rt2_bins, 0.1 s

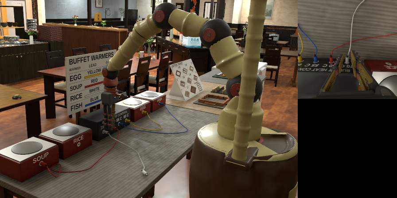R 699 -47 93, 0 0 -100, -12 99 0, 27. Base. Camera -246 1110 674, 51 -81 -28, -84 -54 4

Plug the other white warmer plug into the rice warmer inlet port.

0 120 129 131 128 128 140 203 128 128 128
